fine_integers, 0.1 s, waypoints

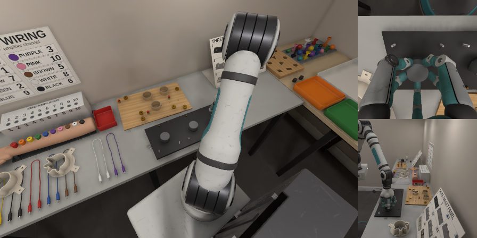R 345 -403 52, 0 0 -100, 91 41 0, 43, tips 0 -29 146, 28 -9 145, 18 24 146, -17 23 146, -28 -9 146. Base. Head -37 54. Camera 0 140 816, 47 -36 -81, -60 -80 0
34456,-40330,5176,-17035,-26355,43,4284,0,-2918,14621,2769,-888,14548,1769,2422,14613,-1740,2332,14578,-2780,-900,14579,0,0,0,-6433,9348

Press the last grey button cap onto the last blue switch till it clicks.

34459,-40335,4180,-17043,-26331,6,2849,0,-790,13563,151,-25,13073,-27,-75,12988,-40,78,13023,-23,-26,13026,4,-15,-4,-6405,9331
